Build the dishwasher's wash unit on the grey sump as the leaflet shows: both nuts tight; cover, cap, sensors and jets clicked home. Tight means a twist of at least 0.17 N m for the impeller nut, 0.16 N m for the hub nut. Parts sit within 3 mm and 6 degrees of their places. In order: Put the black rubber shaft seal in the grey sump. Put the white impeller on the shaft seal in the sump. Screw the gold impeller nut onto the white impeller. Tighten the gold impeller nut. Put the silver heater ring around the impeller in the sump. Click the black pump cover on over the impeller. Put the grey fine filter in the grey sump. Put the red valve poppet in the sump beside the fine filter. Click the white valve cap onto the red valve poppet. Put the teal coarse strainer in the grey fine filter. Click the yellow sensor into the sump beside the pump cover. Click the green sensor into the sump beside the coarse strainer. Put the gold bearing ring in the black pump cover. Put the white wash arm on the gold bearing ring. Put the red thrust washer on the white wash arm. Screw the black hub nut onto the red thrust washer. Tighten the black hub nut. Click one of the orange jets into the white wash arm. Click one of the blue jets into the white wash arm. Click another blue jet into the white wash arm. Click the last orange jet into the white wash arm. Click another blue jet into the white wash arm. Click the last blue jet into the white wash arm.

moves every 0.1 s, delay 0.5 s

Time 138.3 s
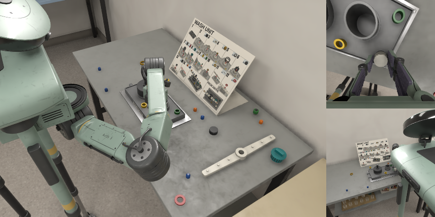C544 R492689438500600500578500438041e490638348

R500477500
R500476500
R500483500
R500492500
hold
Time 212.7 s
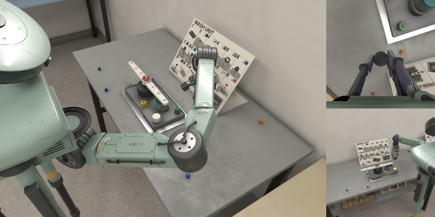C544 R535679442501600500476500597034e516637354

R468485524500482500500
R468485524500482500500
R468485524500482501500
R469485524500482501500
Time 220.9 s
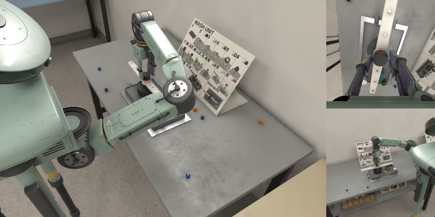C544 R480667483500600500569500573045e512630402

R500500500500448500500
R500500500500450500500e500500500
R500500500500450500500e499497500
R500500500500450499500e500500500
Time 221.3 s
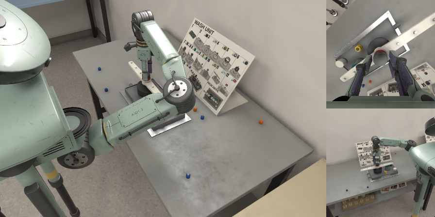C544 R480667483500600500490500600045e512631403

R500500500500454499500e499497499
R500500500500470500500
hold
hold
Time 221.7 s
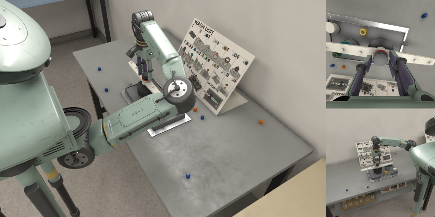C544 R480667483500600500430500571045e512630402

R500500500500500500500
hold
R500500500500500500488
hold
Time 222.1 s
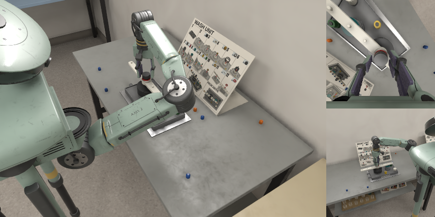C544 R480667483500600500403500524045e512629402

hold
hold
R500500500500501500500
R500501500500508500500
R500502500500517500500
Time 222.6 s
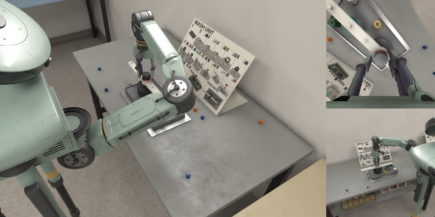C544 R480667483500600500403500524043e512630402

R500502500500532500500e497488495
R500502500500546500500
R500502500500551500500
R500502500500552500500
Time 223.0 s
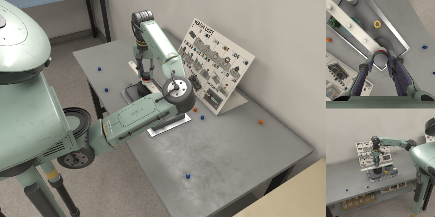C544 R480667483500600500404500526035e512630402

R500502500500553500500e499496499
R500502500500552500500
R500502500500552501500e501502500
R500502500500553500500e500501500
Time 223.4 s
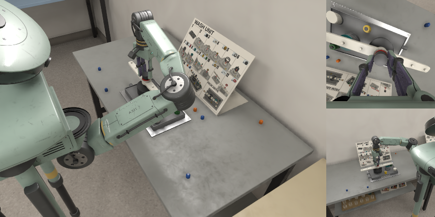C544 R480667483500600500430500572035e511625400

R500502500500553500500e501504501
R500502500500553500500
R500502500500552501500e502504501
R500502500500552500500e502503501
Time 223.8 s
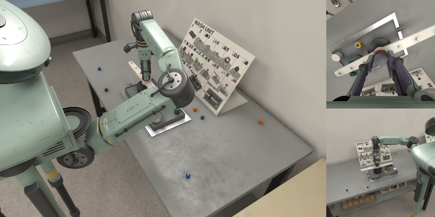C544 R480667483500600500503500600035e509621399

R500502501500552500500e500501501
R500502501500553500500e500500500
R500502501500552500500e501503501
R500502501500553500500e501502500
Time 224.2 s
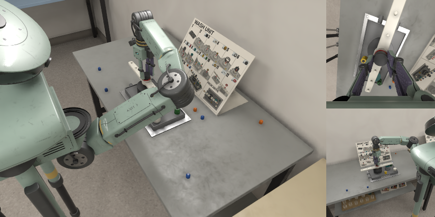C544 R480667483500600500580500560035e510622399

R500502501500553500500e499498499
R500502501500553500500e500500499
R500502501501552500500e501501499
R500502501501553500500e502503500
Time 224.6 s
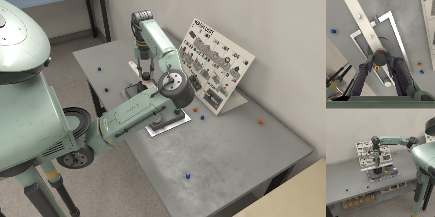C544 R480667483500600500600500495035e510622400

R500502501500553500500
R500502501500553501500e500501500
R500502501501553501500e501502499
R500502501500548500500e502505501
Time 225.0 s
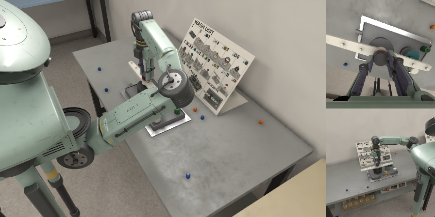C544 R480667483500600500566500425035e509621400

R500502501500531500500e503508502
R500502501501511500500
hold
hold
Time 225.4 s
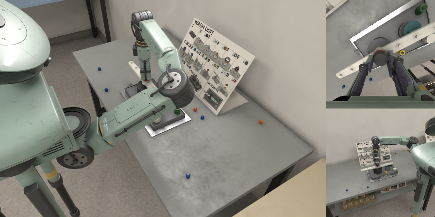C544 R480667483500600500493500400035e509621400

R500502500500500500510
hold
R500502501500499500500
hold
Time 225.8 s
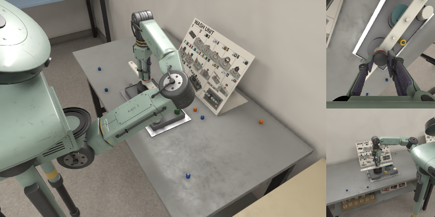C544 R480667483500600500457500410035e510623400

R500500500500496500500
R500500500500477500500
R500500500500457500500
R500500500500447500500
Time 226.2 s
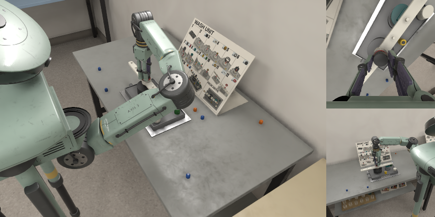C544 R480668483500600500456500410042e510623400

R500500500500445500500e505518506
R500500500500445500500e503510503
R500500500500445500500e501503501
R500499500500445500500e500500500
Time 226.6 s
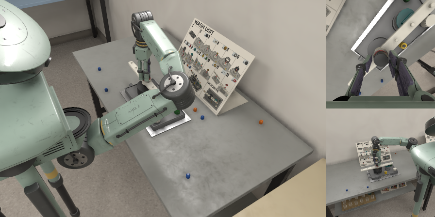C544 R480668484500600500479500402045e510624400

R500500500500446500500e499497499
R500500500500445500500
R500500500500446500500e501502500
R500500500500446500500e500499499
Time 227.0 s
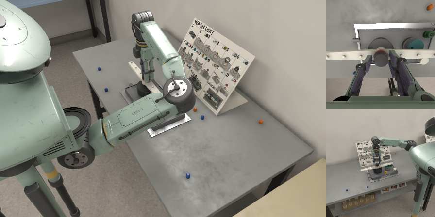C544 R480668484500600500558500418045e512630402

R500500499500446500500e500500500
R500499500500445500500e500499499
R500500500500446500500
R500500500500446500500e500498498
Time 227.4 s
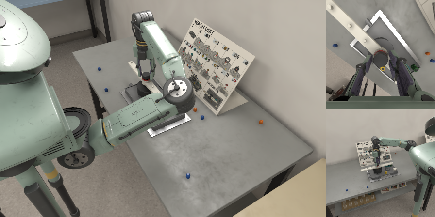C544 R480668484500600500599500487045e512630403

R500500500500446500500
R501499500500445500500e501503500
R500500500500446500500e499496498
R500500500500446499500
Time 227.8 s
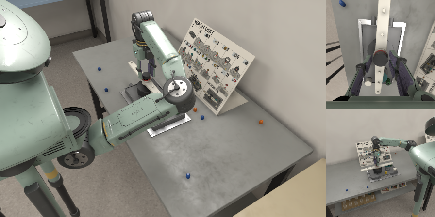C544 R480667484500600500577500564045e512630403

R500500500500446500500e500499499
R500500500500446500500e500499499
R500500499500445500500e500498499
R500500500500445500500e500499500
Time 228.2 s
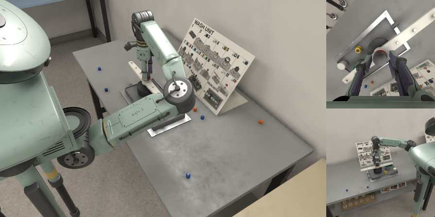C544 R480667484500600500505500600045e512631403

R500500500500450500500
R500500500500470500500
R500500500500489500500
hold
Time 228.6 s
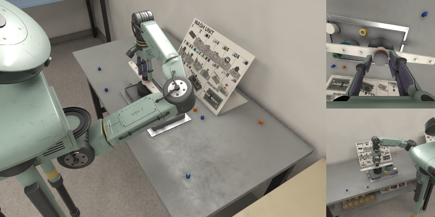C544 R480667483500600500431500572045e512630402

hold
R500500500500501500488
hold
hold
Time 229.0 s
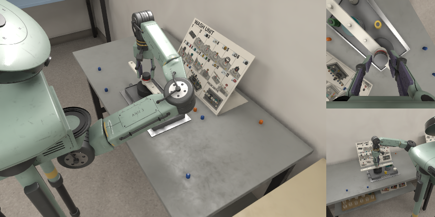C544 R480667483500600500402500521045e513632403

hold
hold
hold
hold
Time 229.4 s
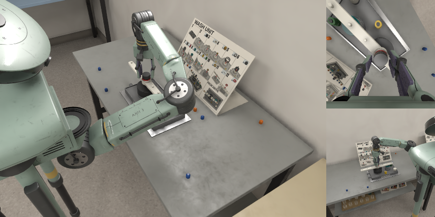C544 R480667483500600500402500521045e513632403

hold
R500500500500501500500
R500501500500507500500
R500502500500517500500
R500502500500533500500
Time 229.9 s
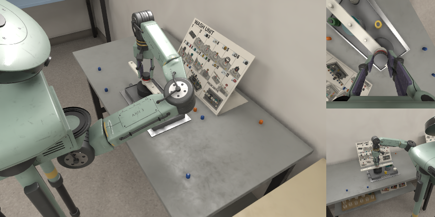C544 R480667483500600500402500522035e513632403

R500502500500546500500
R500502500500552500500
R500502500500552500500
R500502500500552500500e493481494
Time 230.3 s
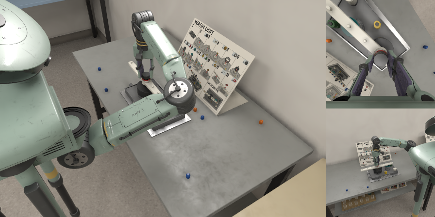C544 R480667483500600500404500529035e513631403

R500502500500553500500e496489497
R500502500500554500500e499497498
R500502501500554501500e500501501
R500502501500554500500e500501501
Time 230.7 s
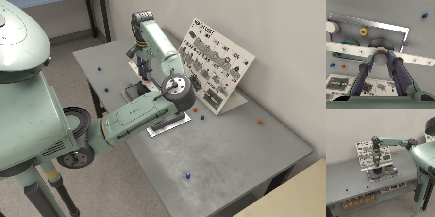C544 R480667483500600500444500583035e511626401

R500502501500553500500e501503501
R500502501500553500500e501502500
R500502501500554500500e499498499
R500502501500554500500e500500499
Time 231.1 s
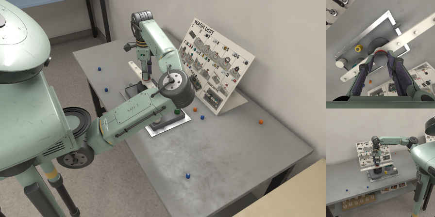C544 R480667483500600500520500598035e510621399

R500502501501554500500e501501499
R500502501501553500500e502503500
R500502501500554500500
R500502501500554500500e500501500
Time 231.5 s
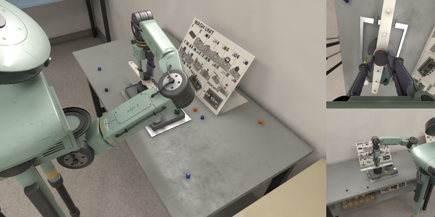C544 R480667483500600500584500554035e510622400

R501502501500554500500e501502500
R501502501500554500500e502505501
R501502500500553500500e500500499
R501502500500552500500e501503500
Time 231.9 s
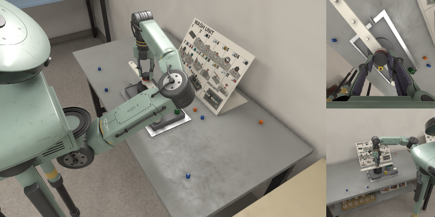C544 R480668483500600500597500477035e510622399

R500502500500553500500e500499499
R500502500500553500500e501500499
R500502500500550500500e501502500
R501502500500530500500
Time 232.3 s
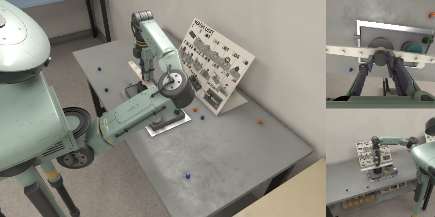C544 R480668483500600500551500414035e510622400

hold
hold
R500502500500500500500
hold
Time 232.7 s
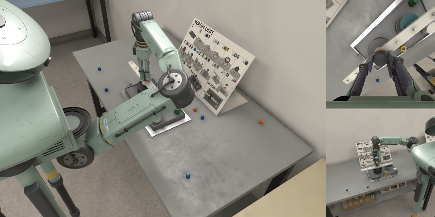C544 R480668483500600500474500403035e510621399

hold
R500502500500499500510
hold
R500502500500500500500
hold
R501500500500496500500
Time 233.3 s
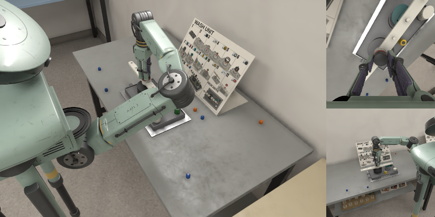C544 R480668483500600500457500410035e510621399

R501500500500477500500
R500500500500457500500
R500499500500447500500
R500499500500445500500e505519508
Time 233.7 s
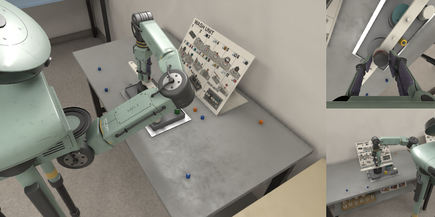C544 R480668483500600500457500410045e510622399

R500500500500445500500
R499501500500446500500e501504502
R499500500500446499500
R500499500500446499500e500502502
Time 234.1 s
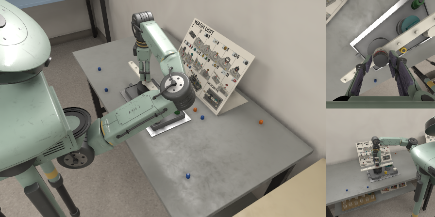C544 R480668483500600500499500400045e511624400

R500500500500446500500e500499499
R500500500500446500500
R500500500500445500500e499497499
R500500500500446500500
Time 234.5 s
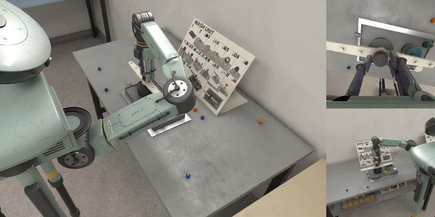C544 R480668483500600500573500432045e512630402

R500500500500446500500e500498499
R500500500500445500500e499496500
R500500500500446500500
R500500500500446500500e500500500
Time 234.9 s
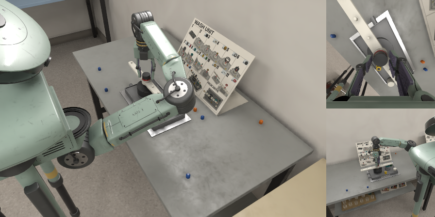C544 R480668483500600500600500507045e513631403

R500500500500446500500
R500499500500445499500e499497499
R500500500500446500500e499497499
R500500500500446500500e500500500
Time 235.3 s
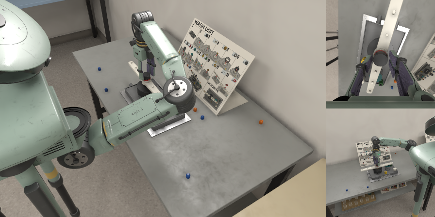C544 R480668483500600500563500578045e512630402

R500500500500445500500e500498499
R500500500500445499500
R500500500500447499500e500501501
R500500500500450500500e499497499
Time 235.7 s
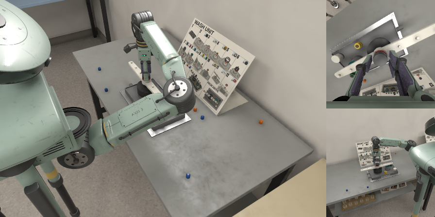C544 R480668484500600500486500599045e512630402

R501500500500468500500
R500500500500490500500
hold
hold
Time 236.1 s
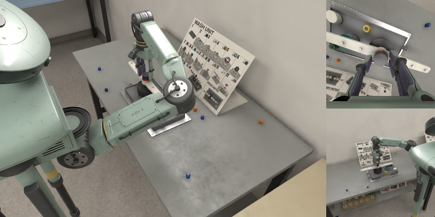C544 R480668483500600500418500557045e512631403

R500500500500500500488
hold
hold
hold
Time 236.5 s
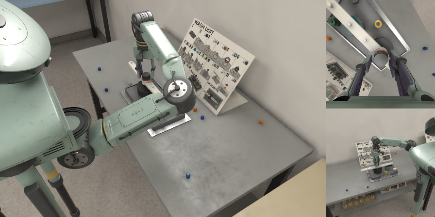C544 R480668483500600500402500522045e512630402

R500500500500501500500
R500500500500508500500
R500501500500517500500
R500501500500531500500
R500502500500543500500
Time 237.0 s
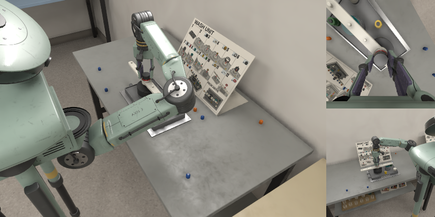C544 R480668483500600500402500522035e512630402

R500502500500549500500
R500502500500550500500
R500502500500550500500
R500502500500549501500e499496498
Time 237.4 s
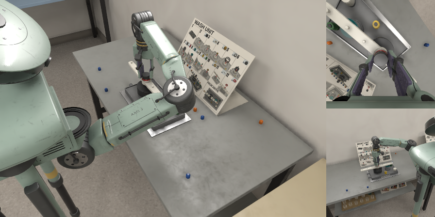C544 R480668483500600500406500534035e512629402

R499502500500549500500
R499502500500550500500e501503500
R499502500500550500500
R499501500500549501500e501502500
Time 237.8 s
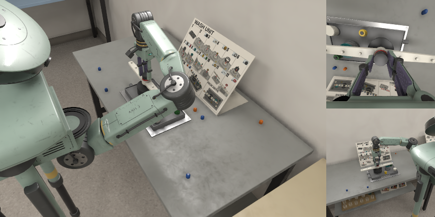C544 R480668483500600500450500586035e510623400

R499502501501549500500e502503500
R499502501500549500500e500500499
R500501501500549500500e501502500
R500501501500550500500e501502500
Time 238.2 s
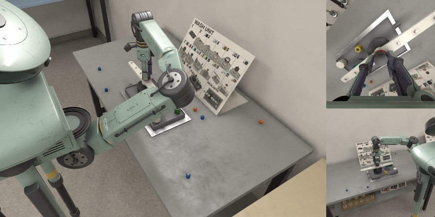C544 R480668483500600500522500598035e510621399

R500501501501549500500e502504501
R500501501501550500500
R500501501500550500500e500501501
R500501501500546500500e501503501
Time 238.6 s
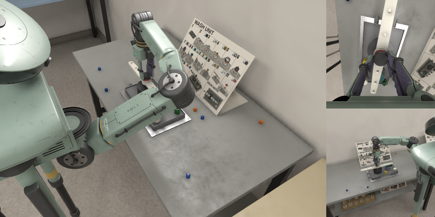C544 R480668483500600500582500557035e510621399

R500501501500529500500
R500501501500510500500
hold
hold
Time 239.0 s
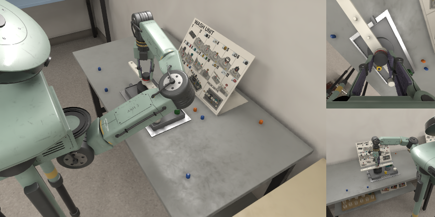C544 R480668483500600500599500486035e510621399

R500501501501500500492
hold
hold
R500501501500499500500
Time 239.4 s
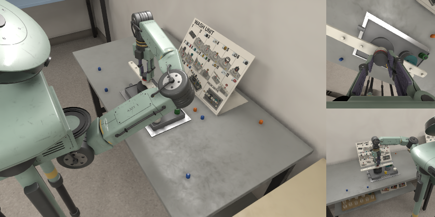C544 R480668483500600500583500445035e510622400

hold
hold
R500501501500503500500
R500500501500509500500
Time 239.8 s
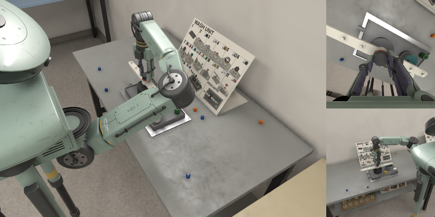C544 R480668483500600500583500444034e510622399

R500500500500514500500e500500500
R500500500500515500500e502506502
R500500501500515500500e503509503
R500500501500515500500
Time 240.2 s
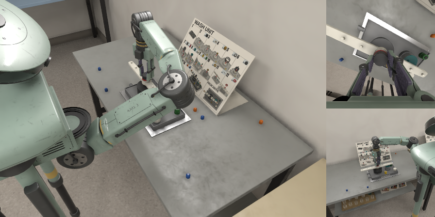C544 R480668483500600500583500444034e510622399

R500500501500512500500
hold
R500500500500502500500
hold
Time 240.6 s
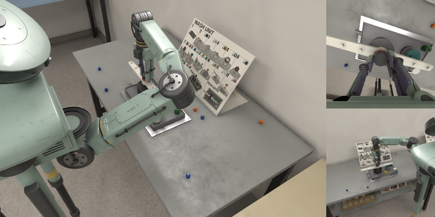C544 R480668483500600500570500429034e510622399

hold
R500500500500505500500
R500500500500510500500
R500500500500512500500
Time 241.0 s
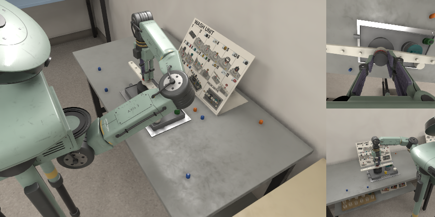C544 R480668483500600500560500420034e510623400

R500500500500511500500
R500500500500507500500
hold
hold
R500500500500501500515
